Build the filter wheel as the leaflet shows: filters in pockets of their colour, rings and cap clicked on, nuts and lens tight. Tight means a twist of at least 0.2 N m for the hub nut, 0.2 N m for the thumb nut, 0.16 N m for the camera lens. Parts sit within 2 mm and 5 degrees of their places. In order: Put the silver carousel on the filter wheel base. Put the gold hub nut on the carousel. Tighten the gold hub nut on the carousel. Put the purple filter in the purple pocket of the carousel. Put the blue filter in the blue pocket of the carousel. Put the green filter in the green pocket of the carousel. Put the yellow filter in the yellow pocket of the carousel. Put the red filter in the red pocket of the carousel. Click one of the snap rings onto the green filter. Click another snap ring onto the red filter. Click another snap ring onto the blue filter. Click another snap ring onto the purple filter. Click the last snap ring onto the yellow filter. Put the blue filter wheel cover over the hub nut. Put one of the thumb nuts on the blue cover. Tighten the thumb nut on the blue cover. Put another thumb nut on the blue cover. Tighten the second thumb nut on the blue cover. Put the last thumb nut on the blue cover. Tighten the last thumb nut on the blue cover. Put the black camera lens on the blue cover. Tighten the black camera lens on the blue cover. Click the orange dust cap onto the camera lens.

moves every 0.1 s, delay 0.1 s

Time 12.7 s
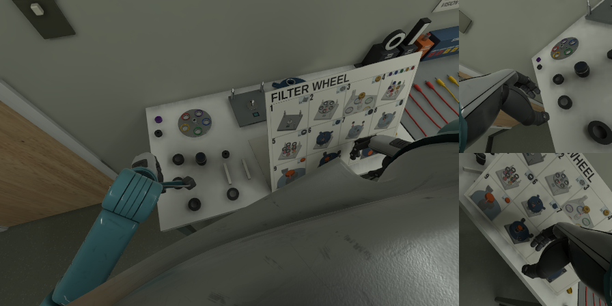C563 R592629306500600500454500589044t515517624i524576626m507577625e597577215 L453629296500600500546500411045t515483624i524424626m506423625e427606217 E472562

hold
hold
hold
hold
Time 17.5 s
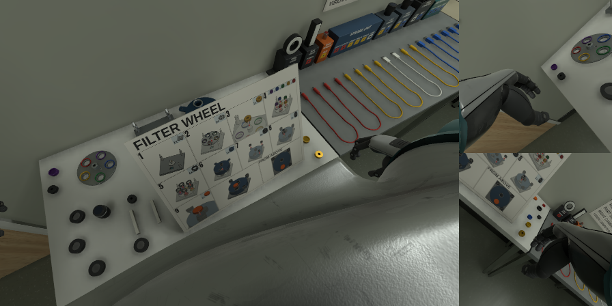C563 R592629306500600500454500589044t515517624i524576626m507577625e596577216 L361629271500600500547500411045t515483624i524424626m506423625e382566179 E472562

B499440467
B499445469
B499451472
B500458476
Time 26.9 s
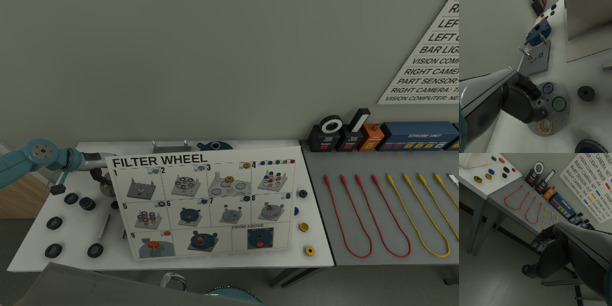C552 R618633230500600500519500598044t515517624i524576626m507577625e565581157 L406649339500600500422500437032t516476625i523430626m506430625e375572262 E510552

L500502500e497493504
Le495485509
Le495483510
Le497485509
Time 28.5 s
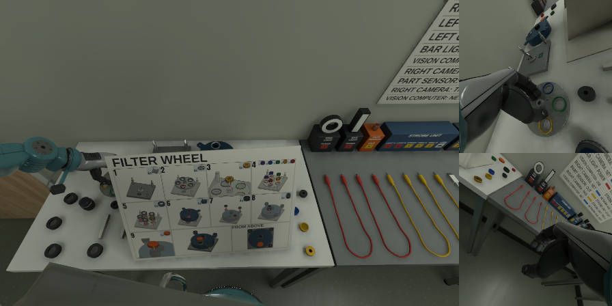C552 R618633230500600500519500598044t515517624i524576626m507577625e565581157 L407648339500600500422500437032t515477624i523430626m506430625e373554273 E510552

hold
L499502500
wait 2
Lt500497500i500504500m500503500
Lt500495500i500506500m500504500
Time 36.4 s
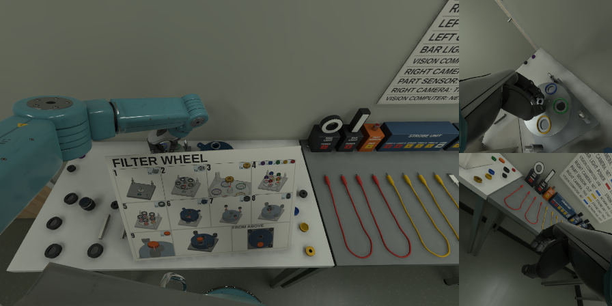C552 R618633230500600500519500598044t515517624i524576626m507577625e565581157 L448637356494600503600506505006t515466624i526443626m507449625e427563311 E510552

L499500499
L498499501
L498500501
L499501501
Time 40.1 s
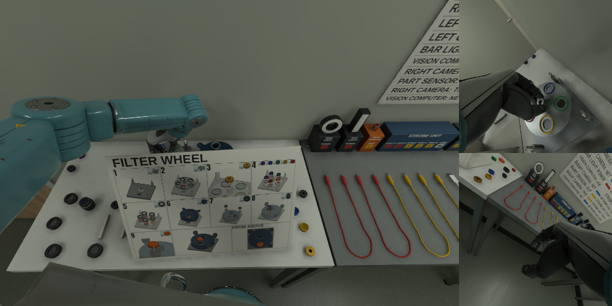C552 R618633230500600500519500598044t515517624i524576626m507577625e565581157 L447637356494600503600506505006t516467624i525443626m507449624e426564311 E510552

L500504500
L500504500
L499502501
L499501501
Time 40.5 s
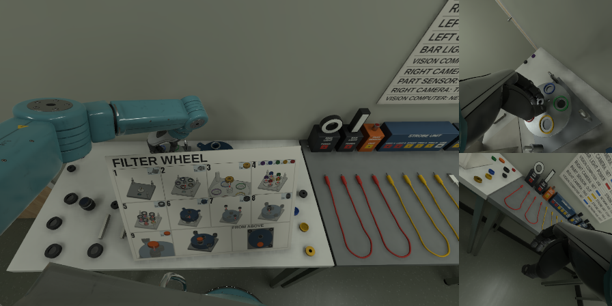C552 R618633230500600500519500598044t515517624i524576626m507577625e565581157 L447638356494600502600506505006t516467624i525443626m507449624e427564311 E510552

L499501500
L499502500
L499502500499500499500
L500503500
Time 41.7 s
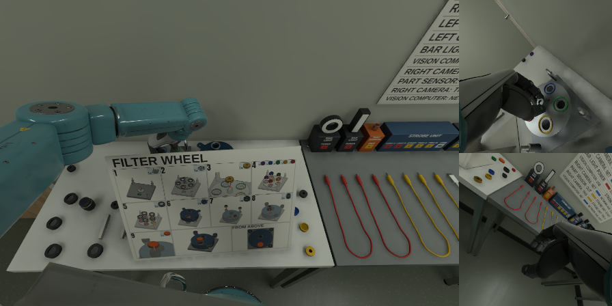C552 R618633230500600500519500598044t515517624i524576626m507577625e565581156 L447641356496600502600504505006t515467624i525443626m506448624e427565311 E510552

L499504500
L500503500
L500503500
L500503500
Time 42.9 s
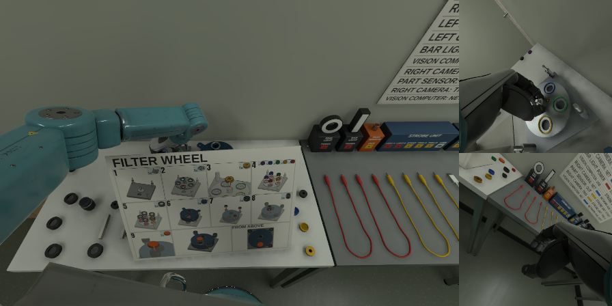C552 R618633230500600500519500598044t515517624i524576626m507577625e565581157 L447645356496600502600504505006t515467624i524443625m506448624e429568310 E510552

L500504500
hold
L500504500500501499500
L500504499
L500503499
L500500501500500500500
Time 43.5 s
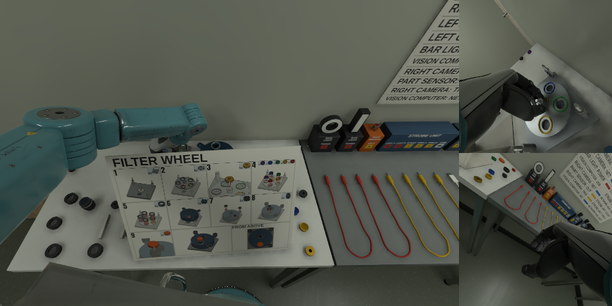C552 R618633230500600500519500598044t515517624i524576626m507577625e565581157 L447645356496600502600504504006t515467624i525443625m506449624e428568310 E510552

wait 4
Lt505485496i497513495
Lt502494499i498506498
Lt500501500i500499500m500499500
hold
Lt500501500i500498500m500497500
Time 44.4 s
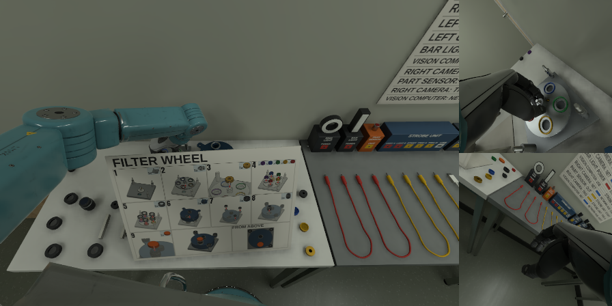C552 R618633230500600500519500598044t515517624i524576626m507577625e565581157 L447645356496600502600504504009t515469624i525442626m506448625e428568310 E510552

Lt501502500i500498500m500497500
Lt501504500i500495500m500494501
Lt501511500i500489500m500482501
Lt501514500i499489500m500478500
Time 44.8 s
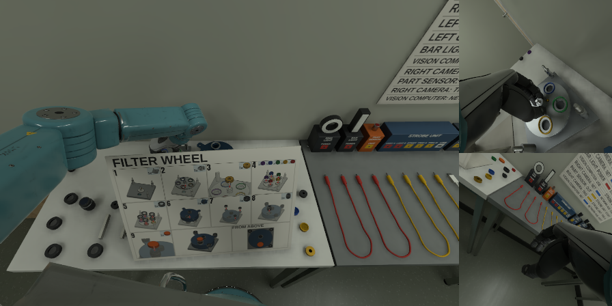C552 R618633230500600500519500598044t515517624i524576626m507577625e565581157 L447645356496600502600504504015t515471624i525439626m506444625e428568310 E510552

Lt500514500m500486500
Lt500512500
Lt499511500m500497501
Lt499511500m500501500
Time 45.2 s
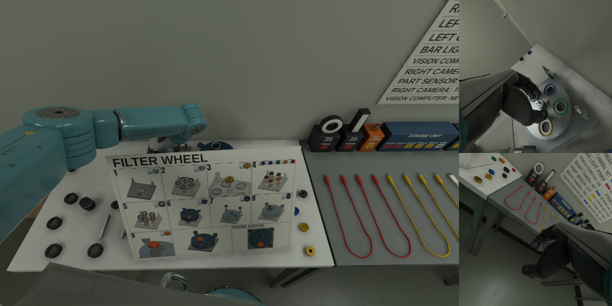C552 R618633230500600500519500598044t515517624i524576626m507577625e565581157 L447645356496600502600504505036t516479623i524429626m506427625e428567310 E510552

Lt499510501
L503501499t499510501m500502500
L504495499500501500500
L507487500500503500500t499510501
L514477501499507500500t499506501
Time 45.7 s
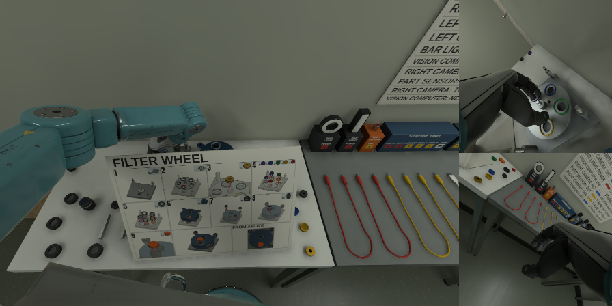C552 R618633230500600500519500598044t515517624i524576626m507577625e565581156 L448643356496600502600504504042t515486624i524429626m506428625e427567310 E510552

L522469503499512500500t500494500
L534465505499519500500t500489500
L543465506499524500500
L548468505499526501500t500494500e519481508
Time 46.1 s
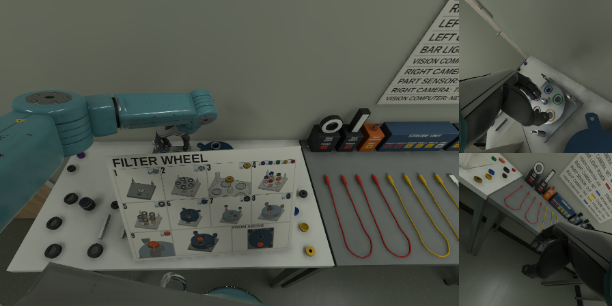C552 R618633230500600500519500598044t515517624i524576626m507577625e565581157 L459630357497600502598504482038t515482624i524429626m506429625e428561312 E510552

L550472505499527501500e521480507
L551476504499528500500e523483506
L553479503498528500500e525485504
L554481501499527500500e527487503
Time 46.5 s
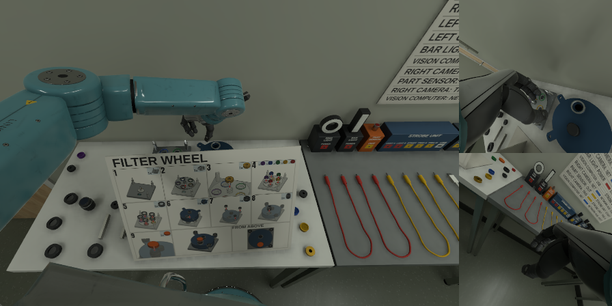C552 R618633230500600500519500598044t515517624i524576626m507577625e565581157 L480618359497600502583504444034t515478624i524429626m506429625e437554315 E510552

L555483500499527500500e528489501
L556486499499527500500e528490499
L557487499499527500500e528491497
L556490496499527499500e529493497
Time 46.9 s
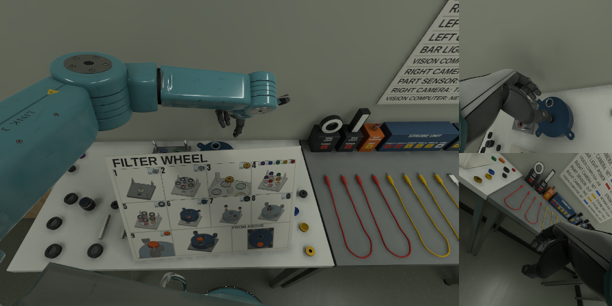C552 R618633230500600500519500598044t515517624i524576626m507577625e565581157 L504611359496600501554503416034t515478624i524429626m506429625e450549316 E510552

L556491493499528499500
L555494489499529499500
L554496485500529499500e522506493
L551500479500529499500e518516492
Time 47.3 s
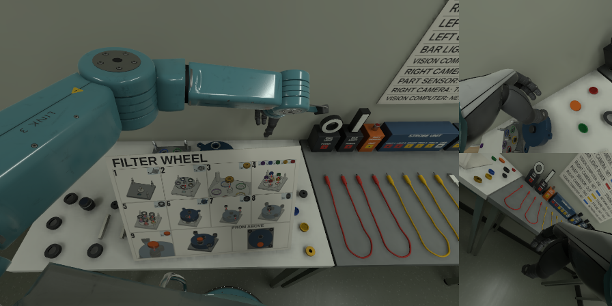C552 R618633230500600500519500598044t515517624i524576626m507577625e565581156 L528608355497600501515501401034t515478624i524429626m506429625e461546313 E510552

L548503473499529499500e515516492
L543507467499528499500e513514493
L539510462499527499500e510517492
L534513455499526499500
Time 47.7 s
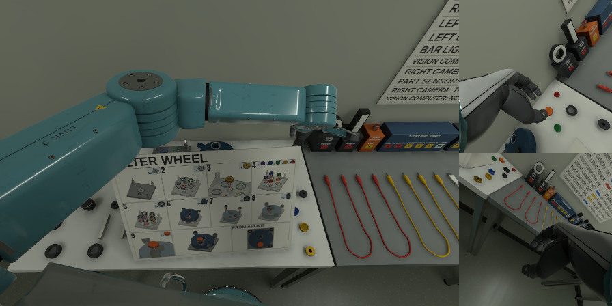C552 R618633230500600500519500598044t515517624i524576626m507577625e565581157 L548610342498600501473500404034t515478624i524429626m506429625e469552310 E510552

L528515450499525499500
L519519446500521499500e502523492
L512521443500517499500e500530490
L505523441499514499500e498533488
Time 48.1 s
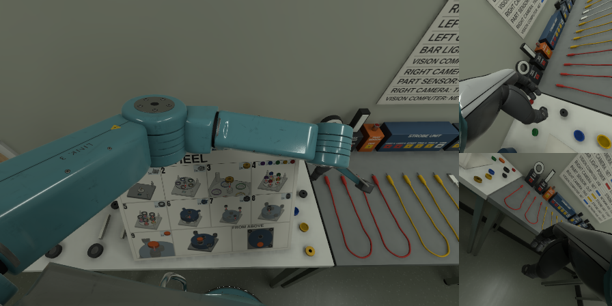C552 R618633230500600500519500598044t515517624i524576626m507577625e565581157 L559617320499600501442500419034t515478624i524429626m506429625e471560307 E510552

L499525441499511500500e497538484
L495529443499508500500e495544477
L492533446499505500500e492550469
L491534456500503500500e491544469
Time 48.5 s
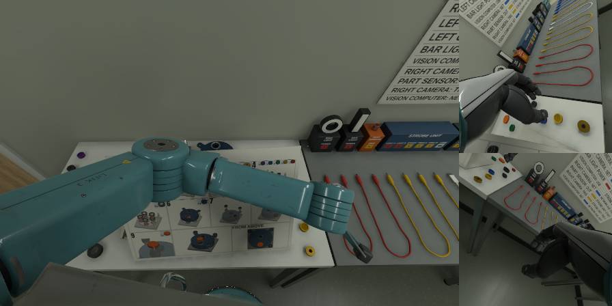C552 R618633230500600500519500598044t515517624i524576626m507577625e565581156 L558628295500600500430500428034t515478624i524429626m506429625e470576299 E510552

L491533466500501500500e491536471
L493526479e492526477
L496518489e494516484
L499510496e497507492
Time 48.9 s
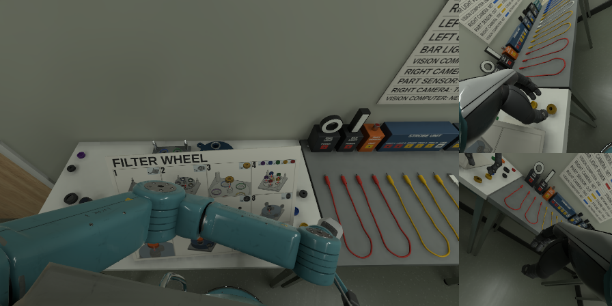C552 R618633230500600500519500598044t515517624i524576626m507577625e565581157 L554640283500600500429500429034t515478624i524429626m506429625e466592287 E510552

Le499502498
L500500500
hold
hold
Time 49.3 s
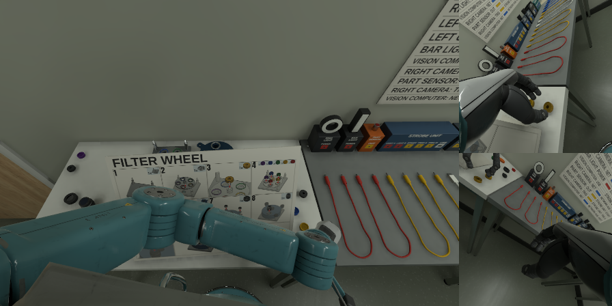C552 R618633230500600500519500598044t515517624i524576626m507577625e565581157 L554642282500600500429500429034t515478624i524429626m506429625e466594285 E510552

hold
hold
L501500501
hold
L501500500
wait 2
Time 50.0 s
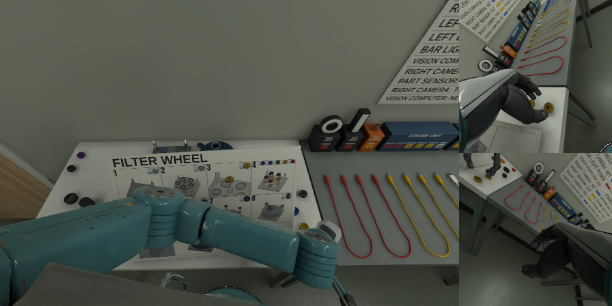C552 R618633230500600500519500598044t515517624i524576626m507577625e565581157 L555642282500600500429500429034t515478624i524429626m506429625e466594285 E510552

L499505499
L499509499
L499513500e497508491
L500516500e496511486
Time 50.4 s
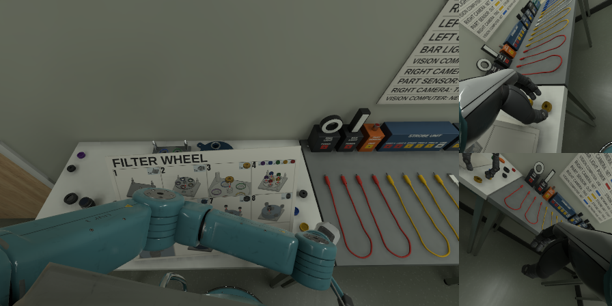C552 R618633230500600500519500598044t515517624i524576626m507577625e565581156 L554644282500600500429500429034t515478624i524429626m506429625e466595285 E510552

L500515499e497509489
L500512499
L500509500
L500506500
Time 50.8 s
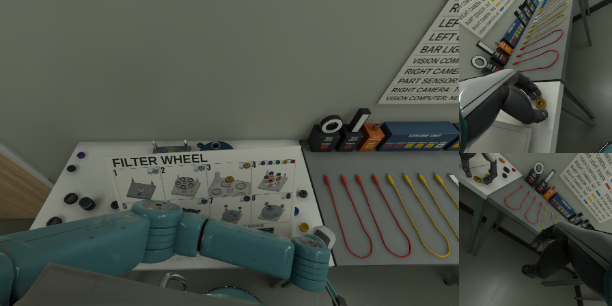C552 R618633230500600500519500598044t515517624i524576626m507577625e565581156 L554650282500600500429500429034t515478624i524429626m506429625e465598280 E510552

hold
hold
Lt500496500i500506500m500505500
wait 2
Lt500496500i500507499m500505500
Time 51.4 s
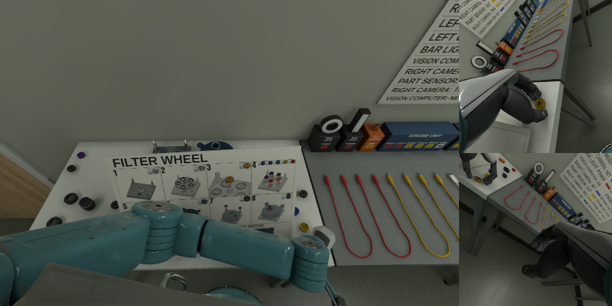C552 R618633230500600500519500598044t515517624i524576626m507577625e565581156 L555650282501600500429501429029t515476624i524431626m506432625e465598280 E510552

Lt500496500i500508499
Lt500496500m500505500
Lt500496500i500505500m500505500
Lt501499500i500501500m500501500
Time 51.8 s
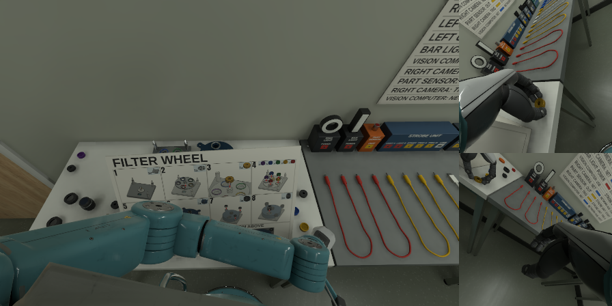C552 R618633230500600500519500598044t515517624i524576626m507577625e565581157 L555650282500600500429500429020t515472624i524438625m506436625e465598280 E510552

L499503501500500500500t501492498i499503499m500503498
Lt502486496i499505498m500505497
L499499501t502484495i499507497m500506497
L500491501t502483496i499508498m500506498
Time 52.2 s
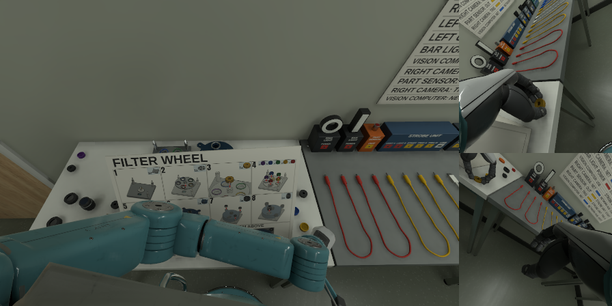C552 R618633230500600500519500598044t515517624i524576626m507577625e565581157 L554651282500600500429500429018t515471624i524439625m506438625e465598280 E510552

L503477502t501485496m499507498
L507463505
L512452509e514483514
L515445514e520469525
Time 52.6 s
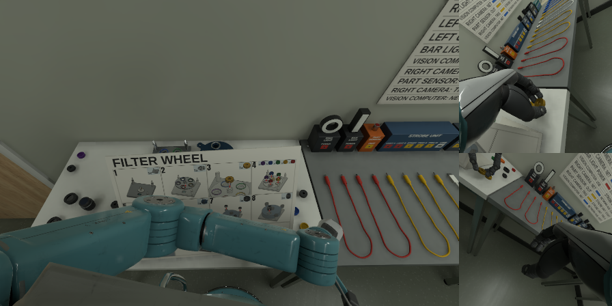C552 R618633230500600500519500598044t515517624i524576626m507577625e565581157 L556639284500600500429500429017t515470624i524439626m506438625e466596282 E510552

L514441517e520456534
L510439518e516448537
L505438518e511442536
L502438518500501500500e506435534
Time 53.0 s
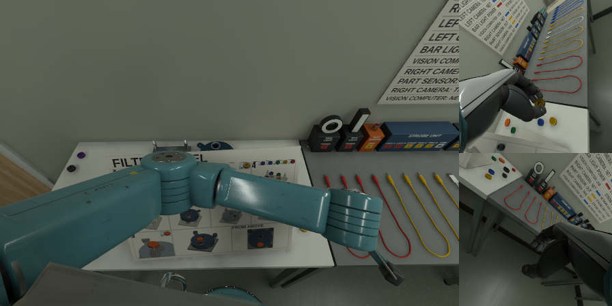C552 R618633230500600500519500598044t515517624i524576626m507577625e565581157 L561614291501600500429500429017t515470624i524439626m506438625e474579295 E510552

L498438517e500430530
L494438517e495427524
L490443514e490432517
L485452509e486442511
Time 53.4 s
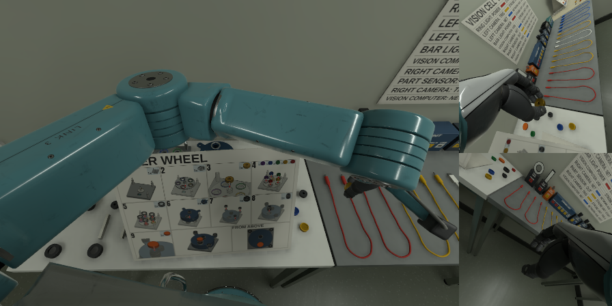C552 R618633230500600500519500598044t515517624i524576626m507577625e565581156 L560587298501600501429501430017t515470624i524439626m506438625e474550308 E510552

L485465504499499500500e487459506
L488478502e489472503
L493489501
L497496500
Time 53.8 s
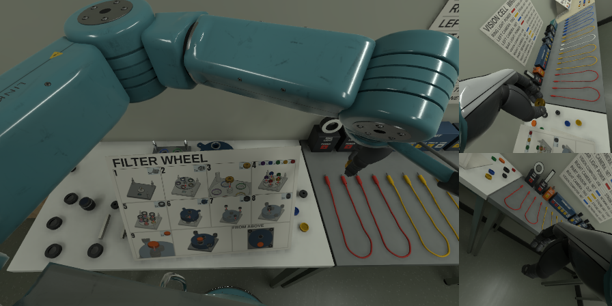C552 R618633230500600500519500598044t515517624i524576626m507577625e565581157 L554574300501600500429500429017t515470624i524439626m506438625e469531311 E510552

Lt500486496i498508497
hold
hold
B500503498
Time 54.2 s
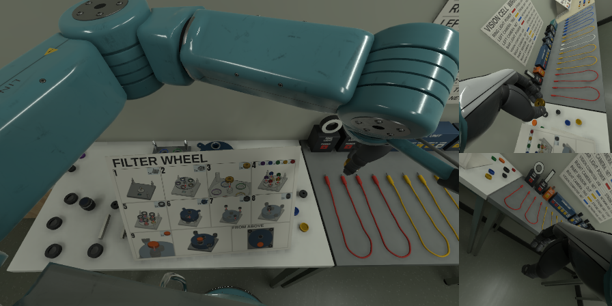C552 R618633230500600500519500598044t515517624i524576626m507577625e565581157 L554574299500600500429500429017t515470624i523439625m506438625e468530311 E510552

B499513493
B497527486
L496499501 B496540479
B495550474
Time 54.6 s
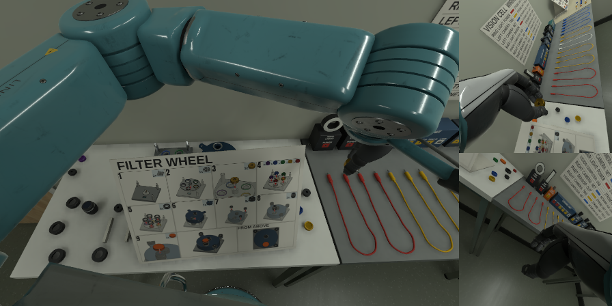C552 R617633230500600500519500598044t515517624i524576626m507577625e567581157 L554574299500600500429500429017t515470624i523439625m506438625e469530311 E510552

B495556471
L500500500 B495558469
B495557469
B495553472
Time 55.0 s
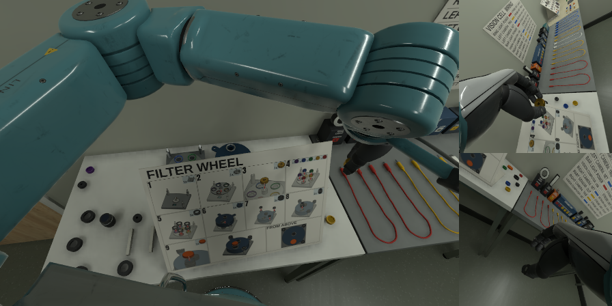C552 R618633230500600500519500598044t515517624i524576626m507577625e569581157 L554574300500600500429500429017t515470624i523439625m506438625e470530311 E510552

B496544477
B497533482
B498520489
hold
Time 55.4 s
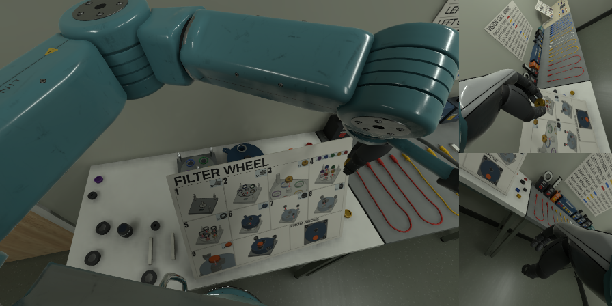C552 R618633230500600500519500598044t515517624i524576626m507577625e567581157 L554574300501600500429500429017t515470624i523439625m506438625e470530311 E510552

hold
hold
Lt499486496
hold
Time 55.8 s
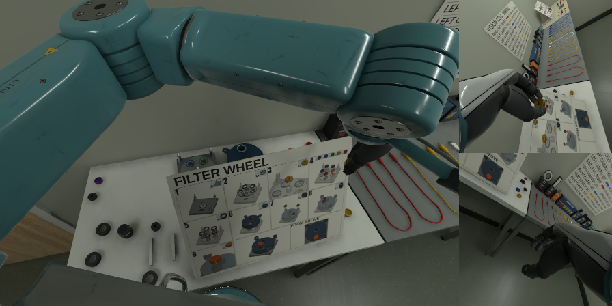C552 R618633230500600500519500598044t515517624i524576626m507577625e565581157 L554574300500600500429500429017t515470624i523439625m506438625e468530311 E510552

hold
hold
L491502509500501500500e488496504
L480504520500503500500e473498509
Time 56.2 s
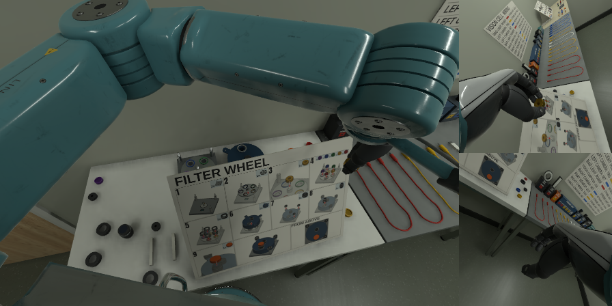C552 R618633230500600500519500598044t515517624i524576626m507577625e565581157 L554574300500600500429500430017t513470624i523439625m506438625e468530311 E510552

L469506531500505500500e459503512
L462508538500506500500
L457509541500505500500
L455511541499505500500t502486496
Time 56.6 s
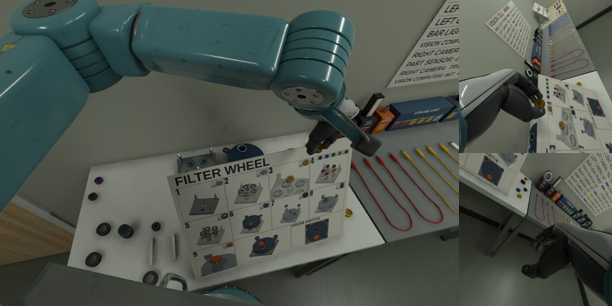C552 R618633230500600500519500598044t515517624i524576626m507577625e565581156 L540577314501600500424501435017t513470624i523439625m506438625e452531316 E510552

L454512540500504501500
L454515539500502501500e451509496
L454519537e454510493
L455524536500499500500e459513491
